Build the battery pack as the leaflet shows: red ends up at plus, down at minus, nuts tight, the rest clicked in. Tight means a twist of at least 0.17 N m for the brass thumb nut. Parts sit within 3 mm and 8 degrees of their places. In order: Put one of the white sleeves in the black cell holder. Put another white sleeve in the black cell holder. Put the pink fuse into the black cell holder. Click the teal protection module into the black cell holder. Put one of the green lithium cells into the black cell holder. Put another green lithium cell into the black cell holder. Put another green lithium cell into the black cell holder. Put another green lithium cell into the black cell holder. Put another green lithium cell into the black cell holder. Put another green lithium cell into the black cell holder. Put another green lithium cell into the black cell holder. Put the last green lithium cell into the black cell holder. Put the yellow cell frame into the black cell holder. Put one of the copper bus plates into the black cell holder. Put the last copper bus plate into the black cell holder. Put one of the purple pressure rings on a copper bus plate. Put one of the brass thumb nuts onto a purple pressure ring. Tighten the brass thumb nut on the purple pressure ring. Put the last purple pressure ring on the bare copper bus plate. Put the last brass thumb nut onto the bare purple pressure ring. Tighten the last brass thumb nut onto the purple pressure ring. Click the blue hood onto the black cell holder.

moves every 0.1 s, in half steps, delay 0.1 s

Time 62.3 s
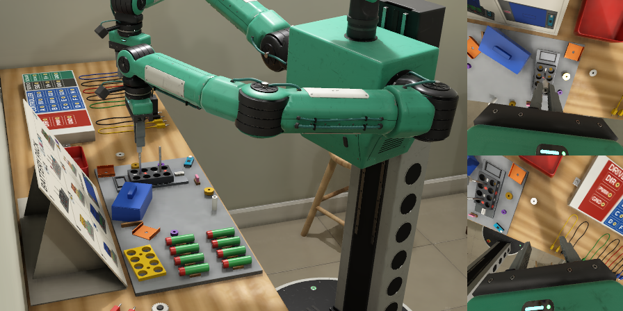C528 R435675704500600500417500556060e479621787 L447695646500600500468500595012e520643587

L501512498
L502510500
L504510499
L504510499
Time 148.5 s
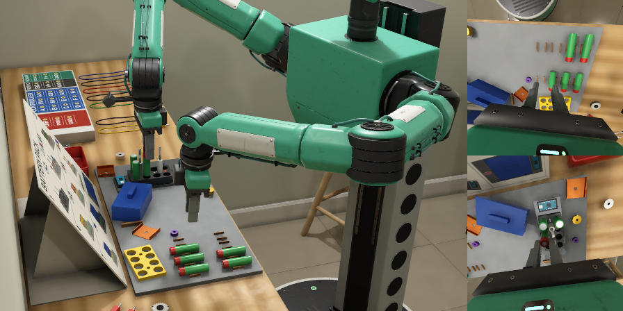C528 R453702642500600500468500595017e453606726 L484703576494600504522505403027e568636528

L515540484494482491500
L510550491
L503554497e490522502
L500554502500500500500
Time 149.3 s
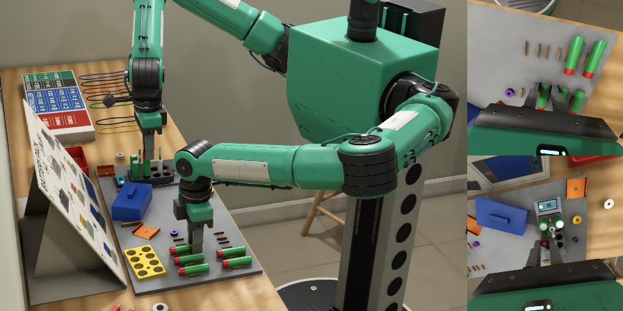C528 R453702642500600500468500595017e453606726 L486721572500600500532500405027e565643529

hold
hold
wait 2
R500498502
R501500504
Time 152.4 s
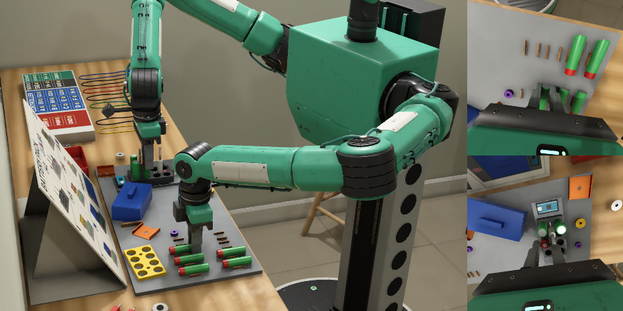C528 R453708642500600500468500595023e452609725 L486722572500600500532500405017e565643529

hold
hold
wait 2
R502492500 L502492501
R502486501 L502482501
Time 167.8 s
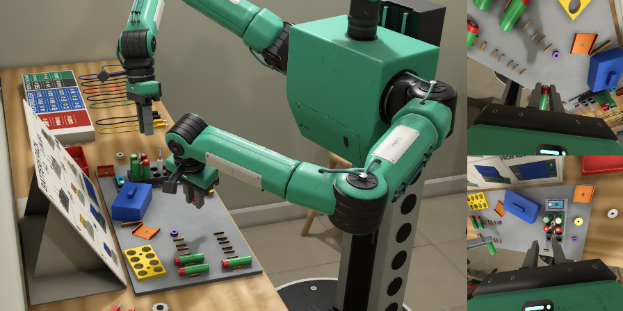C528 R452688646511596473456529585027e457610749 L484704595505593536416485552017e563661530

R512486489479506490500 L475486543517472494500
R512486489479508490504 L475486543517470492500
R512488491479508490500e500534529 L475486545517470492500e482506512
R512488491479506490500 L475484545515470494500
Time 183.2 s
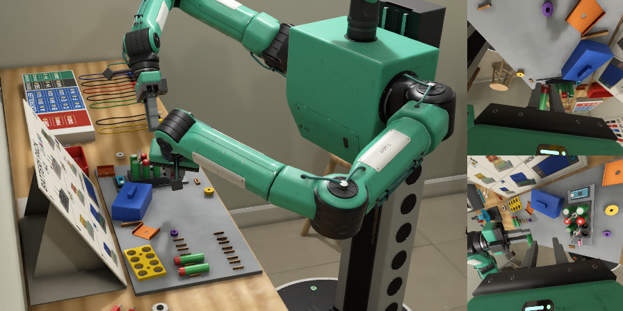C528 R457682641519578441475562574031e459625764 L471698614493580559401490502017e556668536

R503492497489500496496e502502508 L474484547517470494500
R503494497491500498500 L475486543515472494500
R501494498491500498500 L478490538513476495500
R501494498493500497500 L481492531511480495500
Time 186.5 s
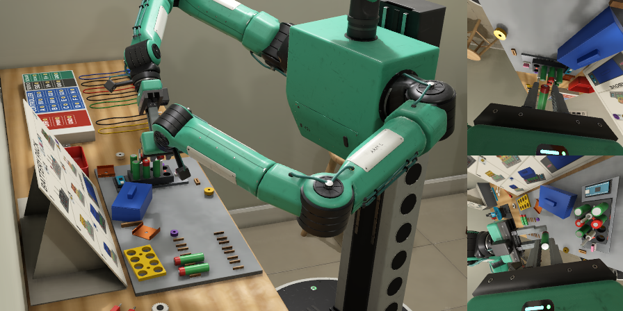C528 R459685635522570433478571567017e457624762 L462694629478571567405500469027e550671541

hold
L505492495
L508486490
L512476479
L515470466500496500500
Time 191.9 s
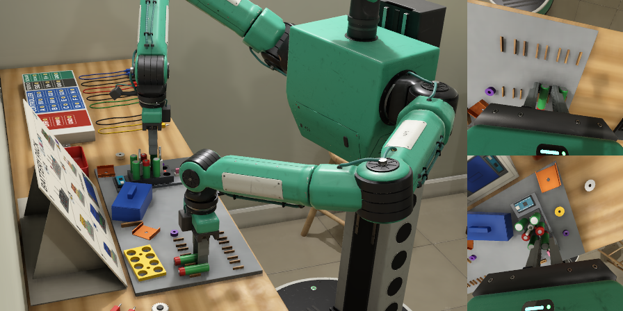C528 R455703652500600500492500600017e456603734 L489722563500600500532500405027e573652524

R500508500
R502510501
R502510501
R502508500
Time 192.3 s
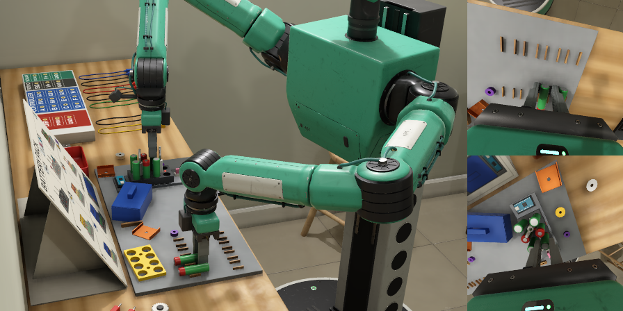C528 R455705652500600500492500600017e456604733 L489722563500600500532500405027e573652524

R502508500
R502506501
R502504501
R502504501
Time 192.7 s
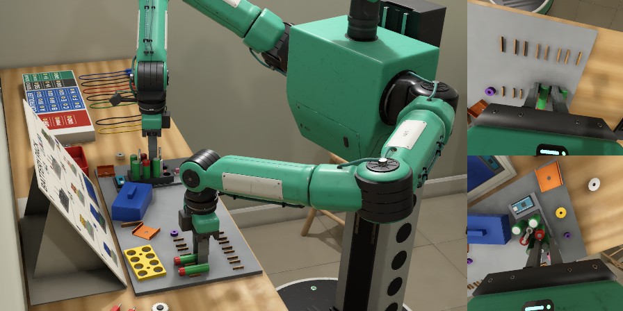C528 R455707652500600500492500600017e455604732 L489722563500600500532500405027e573652524

R502506501
hold
hold
R502504501502500500515 L500498502500500500497
R502502500502500500506 L500498502500500500473
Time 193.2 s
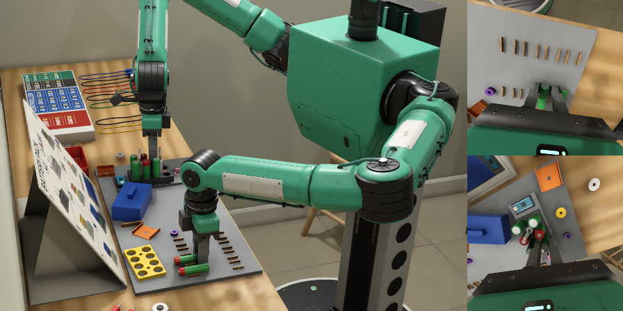C528 R455707652500600500492500600017e455604732 L489722563500600500532500405027e573652524

hold
L502498500
hold
hold
hold
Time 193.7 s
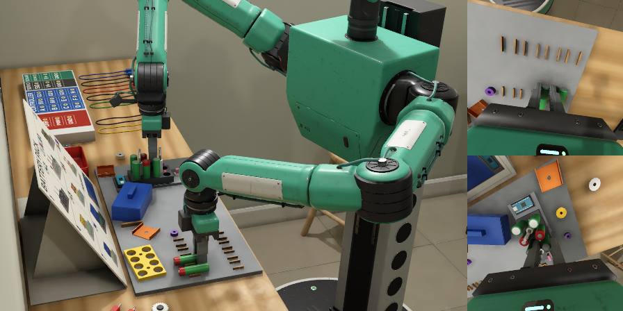C528 R455708652500600500492500600023e455604732 L489722563500600500532500405017e573652524

R502492501 L502490501
R502486501 L502480501
R504480501 L502464501
R504478501 L501454504500502502500
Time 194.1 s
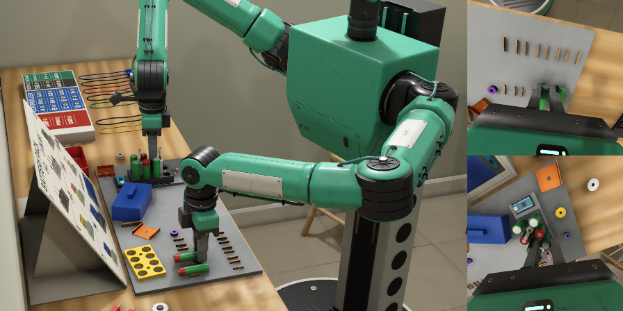C528 R455706652500600500492500600023e455604732 L489719564500600500532500405017e573651524

R502470501 L495450515503510505500
R500464500 L488452527504518509500
R500458498498500500500 L482466539507526513500e493490504
R504454499e508494515 L480478546508530515500
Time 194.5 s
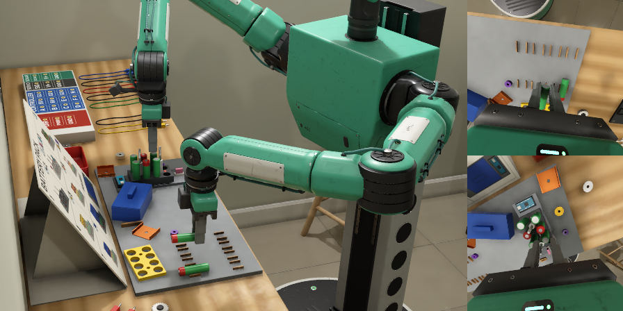C528 R455700652500600500492500600023e457602734 L487709568495600502523504403017e573647524

R504458499496498499500e507502521 L480488546508530517500
R503466497489496498504e504506526 L481490543508530517500
R504474493485496497500e500510529 L483488543508530517500
R506476490483496496500 L482486545508530517500
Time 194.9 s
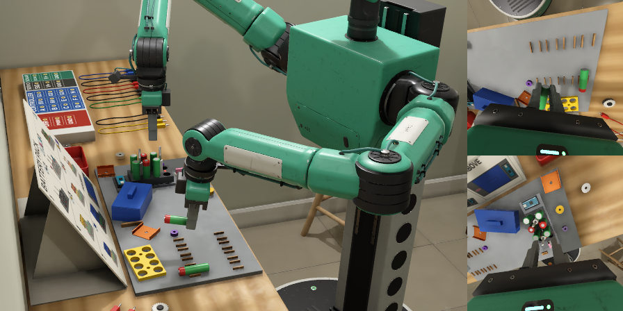C528 R455692651501600494490506599027e459601740 L483707577485598510500511401017e572648525

R507482488481494496500 L482488547508530517500
R507486488478494495500 L480486548510530516500
R507488488476494495500 L480488546510530516500
R506488490476492495500 L479490544508530517500
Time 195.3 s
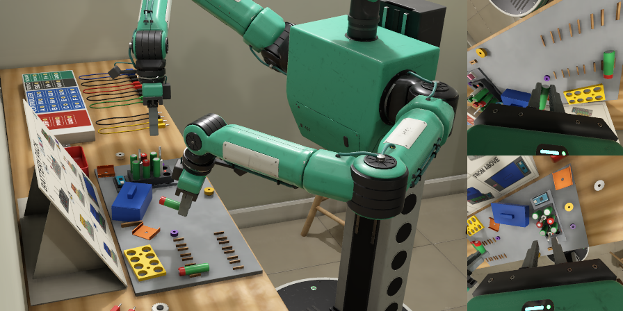C528 R456688649505598480487521597027e459605747 L478704587477595521476516404017e570650526

R508488490478492495500 L479490544508530517500
R507488488478494495500 L480490546508530517500
R505486487477494497500 L480488548508530517500
R506486488477494497504 L480490548508530517500
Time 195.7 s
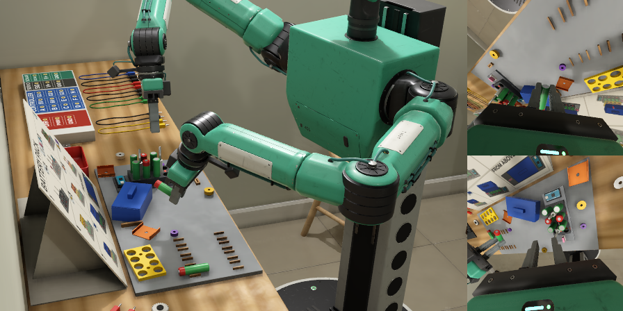C528 R457686646509593464483537591027e459611755 L473703597472591532454516413017e567654527

R508486490478494495500 L482488545508528517500
R508486490478494495500 L486488546508530517500
R508486490478494495500 L487486548508530517500
R506486492478494495500 L485486549510530516500e479518515
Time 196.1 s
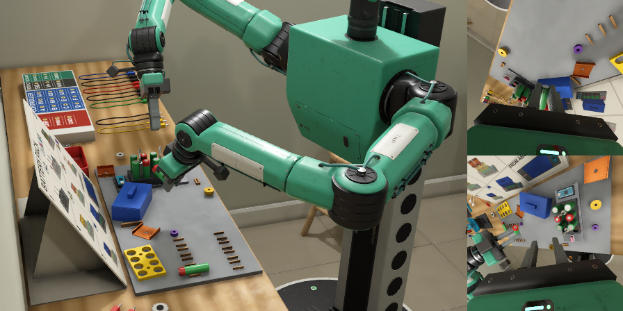C528 R458684644514585450480552583031e460618762 L469701607470585543434514426017e563659530

R508488492479494497500 L484486547510530516500
R508488492481494496503 L486486546508530517500
R506488492485496497500 L488486546508530517500
R504490493487496499496 L488486546508530517500
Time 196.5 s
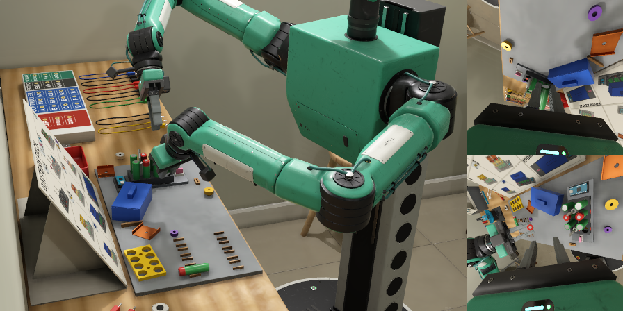C528 R459681642519577439479564574034e460624767 L466698617472579555418510444017e558663533

R505492495489496498500 L490486543508528515500
R503494497491498498500 L488486538507524513500
R503494497493498497500 L493488530507520511500
R505496495496498499500 L495492522504516509500
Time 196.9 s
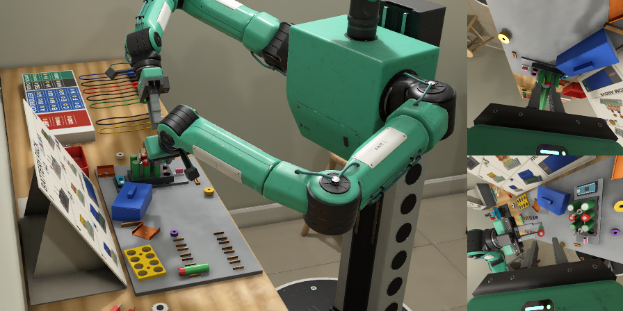C528 R459680642521572434478570568030e461628769 L463695626476573564408503462017e553667538

R506502492 L499494515504512507500
R507508488500500500503 L502496508
R508516482 L503496503500502502500
R509522475500500500494e488478468
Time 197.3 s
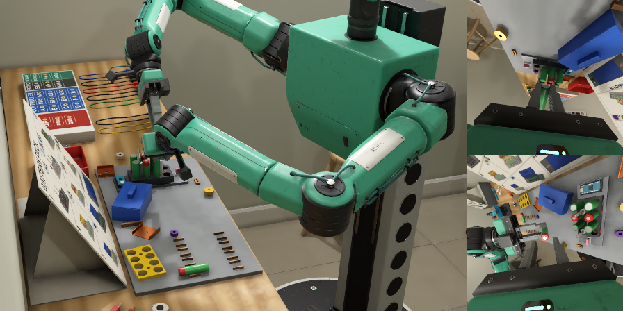C528 R460681639522571433478571567033e460628768 L462695629478571567405500468017e551670540

R508520480e489480472 L504498499
R506510488
R505502495
hold
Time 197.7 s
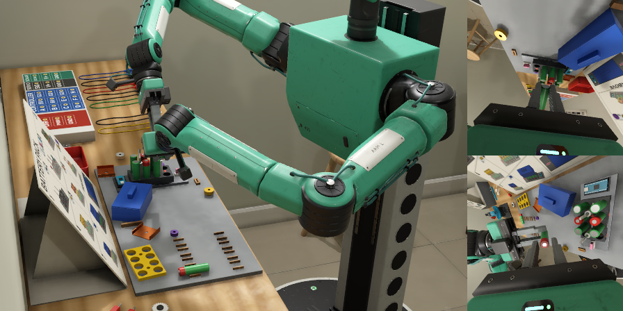C528 R460685636522571433478571567027e458625763 L462695629478571567405500469017e551670540

L502498500
R504498499500500500473
hold
hold
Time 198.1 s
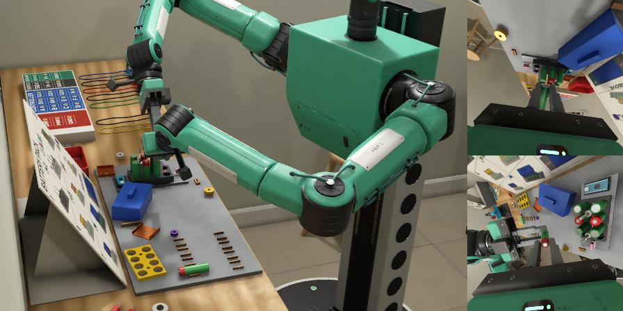C528 R460685636522571433478571567017e458624763 L462695629478571567405500469017e551670540

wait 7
R504498499 L502498500500500500515
L502498500500500500510
hold
hold
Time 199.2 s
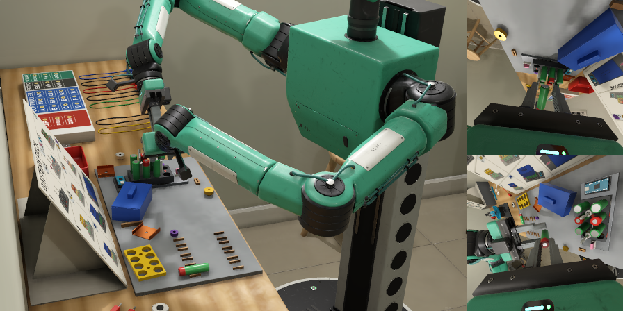C528 R461685636522571433478571567017e458624763 L462695629478571567405500469027e551670541

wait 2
L505492497
L508486492
L512476479
L515470468500498498500
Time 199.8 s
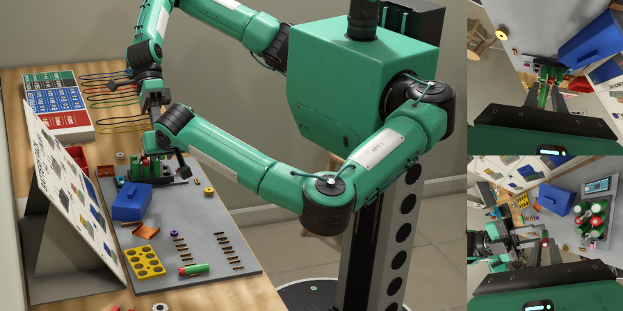C528 R461685636522571433478571567017e458624763 L462693628478571567405500469027e551669540

R506498501502500501500 L518472453497490495500
R507498503505500503500 L520480446496482491500
R507498504509502504500 L522492446493474487500
R505498505515502505500 L521504448492470485500
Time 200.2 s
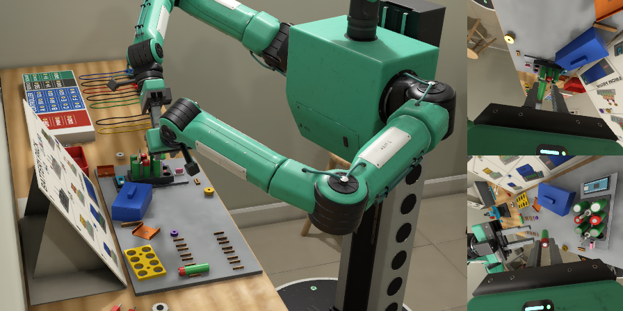C528 R461685636522572434477569568017e458623762 L465688619476573564408503462027e556665535

R506500509522502507500 L519510450492470485500
R507500513527502508500 L519512448492470483500
R509500514531502509500 L519512450492470483500
R510500516533502511500 L519512450492470483500
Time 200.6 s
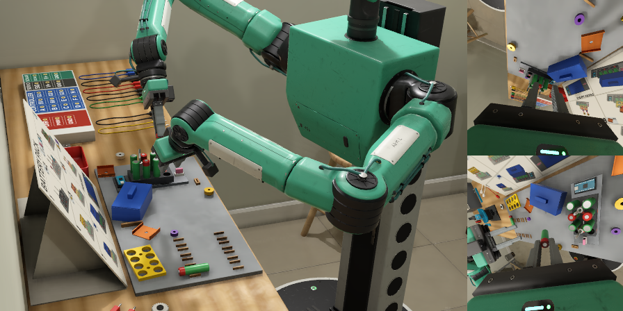C528 R462686638517582445476558578017e459615758 L469690608471579554419510442027e563660530

R510500516533502511500 L522512454492470485500
R508500517533502511500 L524510453492470485500
R508498517533504511500e502468465 L525510455492470483500e520472489
R508498517533504511500e510452438 L523510456492470483500
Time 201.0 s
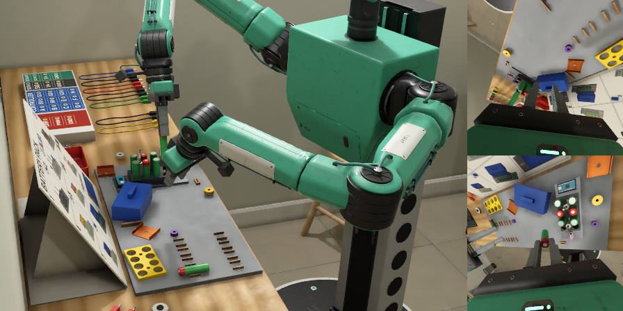C528 R463686641510594466474535590017e461603747 L473693598470585543435515425027e569656526

R508500517535502508500e509452434 L521508456490470484500
R509498514533502509500e501472440 L524508451490470484500
R509512512527502508500e487504454 L525512449492470483500
R504524509520502508500e478516460 L522510452492470485500
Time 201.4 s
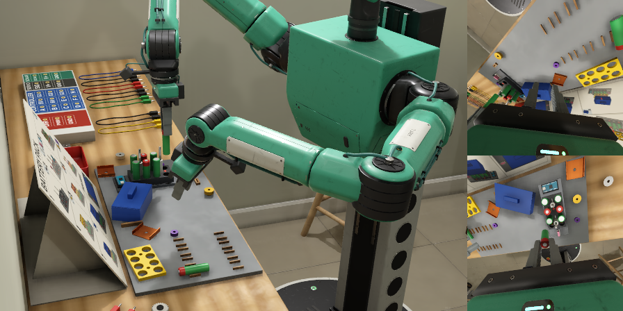C528 R465686645503599490474510596017e462595736 L478696588473591531456517412027e573650524

R502540508511500504500e469536472 L522510454492470483500
R501550504504500501500e468548485 L524508453492470483500
R501550504e475540489 L524508453490470484500
R500540502 L524508453490470484500
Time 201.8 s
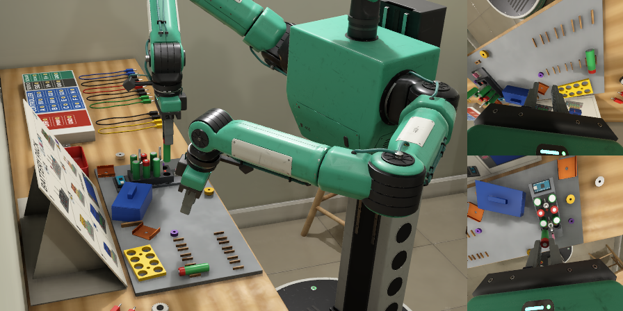C528 R465694646500600500475500597017e457601731 L482698577478595520479515403027e577647523

R500526502 L524508453492470485500
R502516501 L524510453492470485500
R504506501 L524510453492470483500
R502500501 L522510454492470483500
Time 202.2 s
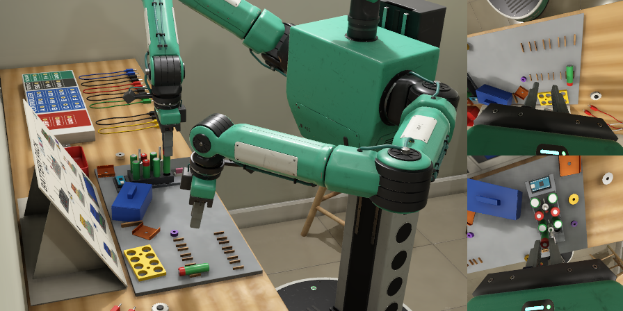C528 R465701646500600500475500597017e455605729 L487701567486598510503511401027e579645522

L523512456492470485500
L521514458492472485500
L519524465493478487500
L513536474494484491500
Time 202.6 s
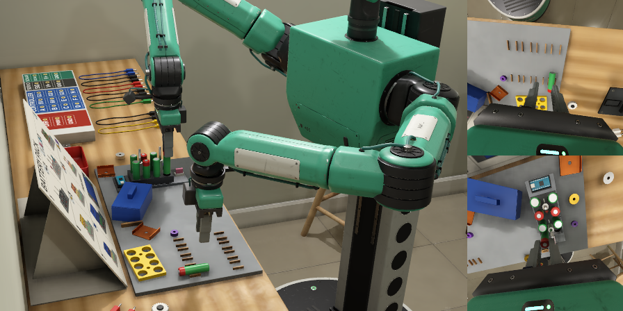C528 R465701646500600500475500597017e455605729 L491703557496600503525504403027e580643522

L507546488
L501550498500498498500
L500552502
L500550502
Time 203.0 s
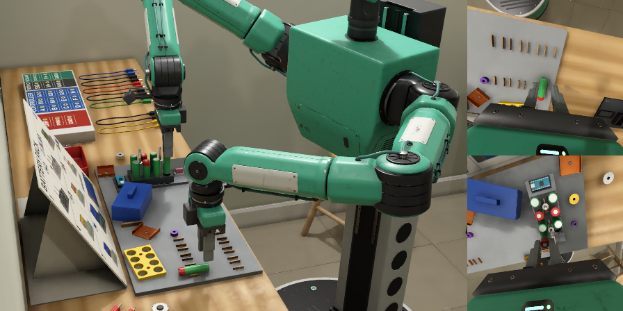C528 R465701646500600500475500597017e455605729 L492713554500600500532500405027e579647522

L503536503
L503520503
L502508501
hold
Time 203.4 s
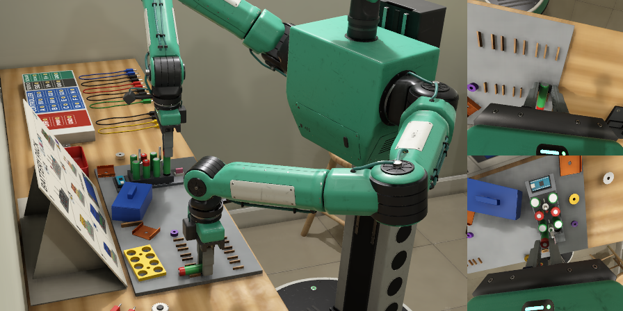C528 R465701646500600500475500597017e455604729 L492721554500600500532500405027e579651522

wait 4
R500498502 L500498502
hold
hold
hold
R502500501 L502498501
hold
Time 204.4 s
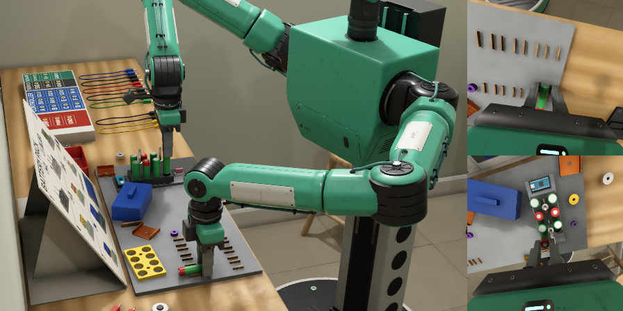C528 R464701646500600500475500597017e455605729 L492722554500600500532500405027e578652522

R502502501
R502502501
R502504501
R502504501
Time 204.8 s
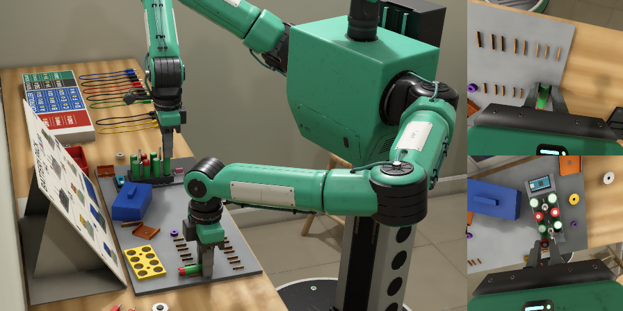C528 R465702647500600500475500597017e454605729 L492722554500600500532500405027e578652522

R502504501
R502504500
R502506500
R502508501
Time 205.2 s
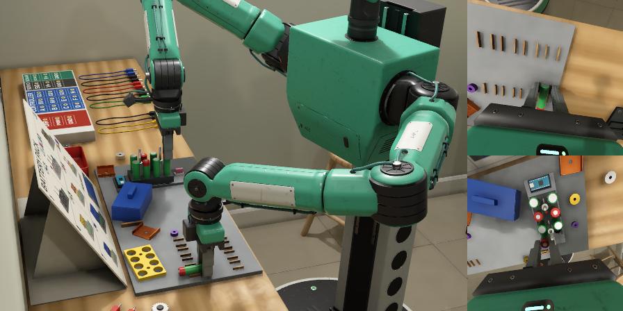C528 R465704646500600500475500597017e454605729 L492721554500600500532500405027e578652522

R502508501
R502506501
R502506500
R502506500
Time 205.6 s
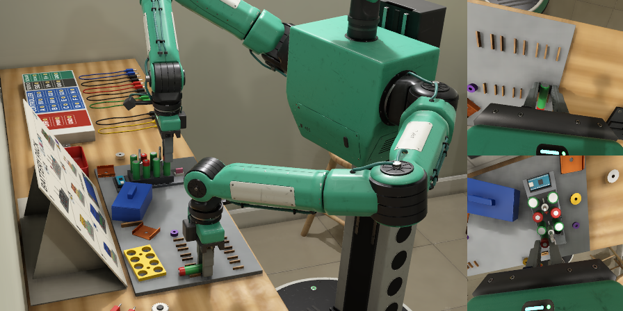C528 R465706647500600500475500597017e454606728 L492721554500600500532500405027e578652522

R502504500
R502504501
hold
R502502501
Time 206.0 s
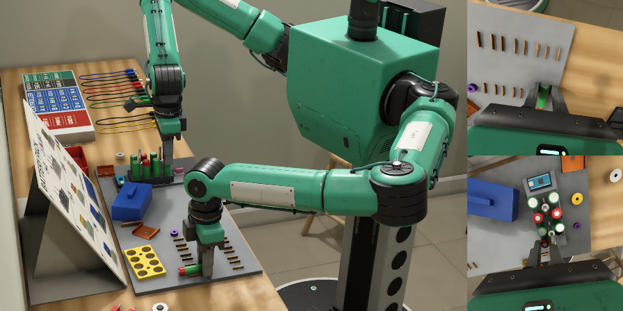C528 R465707646500600500475500597017e453606727 L492721554500600500532500405027e578652522

hold
hold
R500500500500500500514 L500498502500500500497
R500498500500500500506 L501498504500500500473
hold
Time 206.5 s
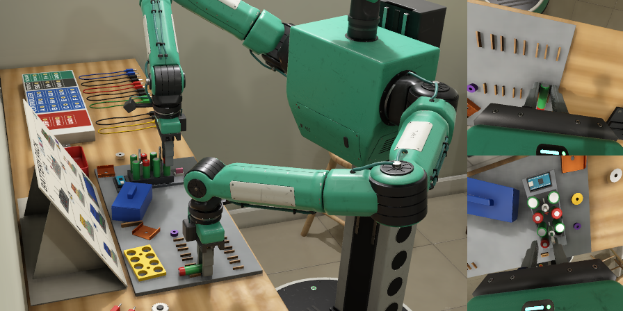C528 R464707646500600500475500597031e453606727 L492721554500600500532500405017e578652522

hold
hold
R502498501
hold
R502498501
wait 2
R500494502 L500492502
R500488502 L500482502
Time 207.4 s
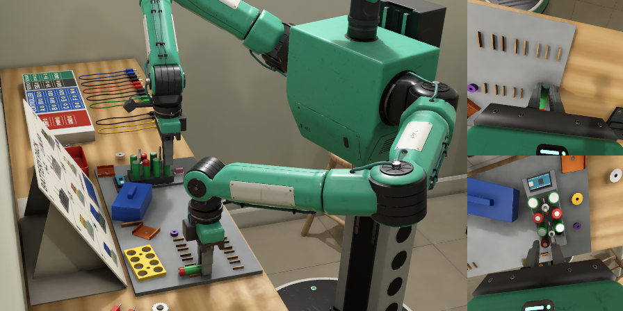C528 R465707646500600500475500597023e453606727 L492721554500600500532500405017e578651522

R500482502 L502464501
R502478501 L501450504500500502500
R503472503 L494446518501508506500
R503466503 L487452534504518509500e493480504
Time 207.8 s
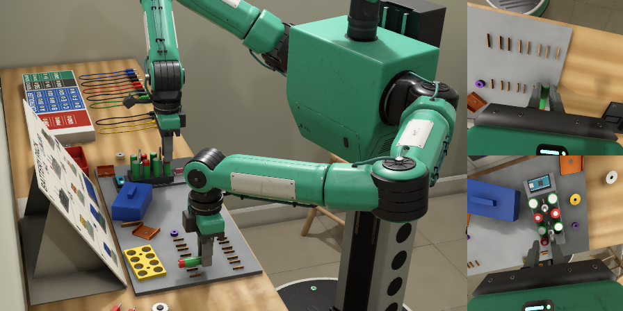C528 R464704647500600500475500597023e454605728 L492715555500600500532501405017e579649522

R502460501e506494515 L482470547507526513500
R502456500498500499500 L477484553508530515500
R502462500493500497500 L475490553508530517500
R500466498491498498504 L474486549508530517500
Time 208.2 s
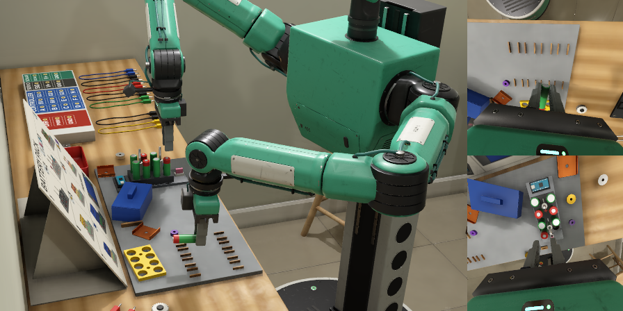C528 R465696647500600499475501597023e456603732 L488708564492600505515507401017e577647522

R499474496487498497500 L477488553508530517500
R497476495483500496500 L478490554508530517500
R497482495480500494500 L478490554508530517500e487510505
R497486495478498493500 L479490552508530517500e487510505
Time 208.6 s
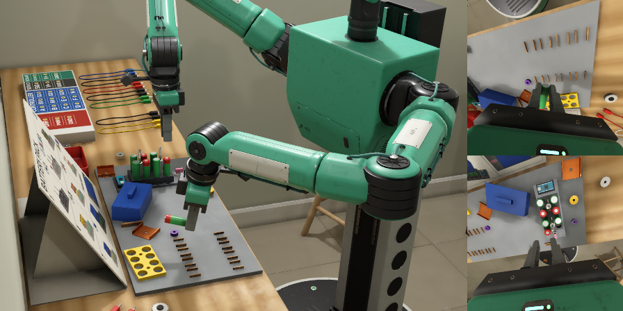C528 R464690646503599490474511596026e457605739 L483706575482597514492513401017e575650523

R497488495478498493500e495536542 L479490552508530517500
R495488495478498493500 L479488552508530517500
R495488495478498493500 L479488552510530516500
R497486495478498495500 L479488550510530516500
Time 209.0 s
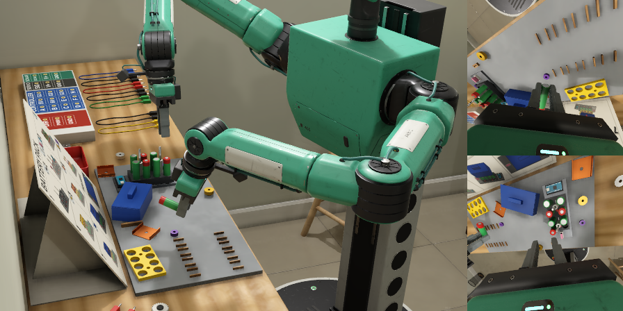C528 R463688645508596474474527593027e457611749 L478704586475594524468516407017e571652525

R499488494478498495500 L481488550508530517500
R499486494478498493504 L483486549508530517500
R497486495478498493500 L481482552508530517500
R497484495476500493500 L482482554508530517500e473514517
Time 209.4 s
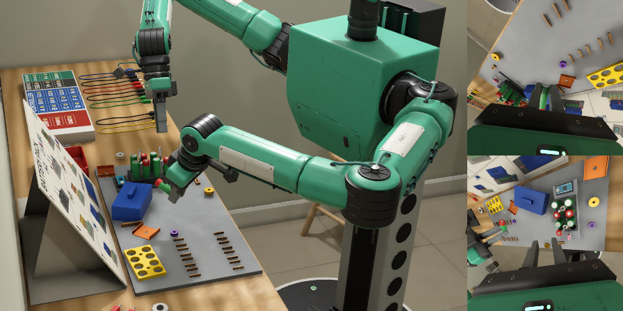C528 R461685643513590459474543587030e457618757 L473702597471589536446516417017e568656527

R499486494478500495500 L484484553508530517500e475514516
R499488496480498494500 L486486553508530517500
R499490494480498494500 L486488553510530516500
R499488494482498494503 L484488553510530516500
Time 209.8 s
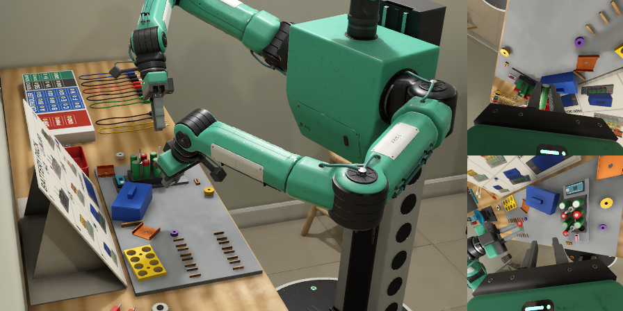C528 R460682642517582445476557578031e459624764 L469699608470583548427513433017e562660530

R499490496485498495500e505512511 L486486553508530517500
R497492497487500497496e506506509 L485486551508530517500
R499492496489500498500 L486484546508528515500
R501492498493500497500 L487484542507524513500
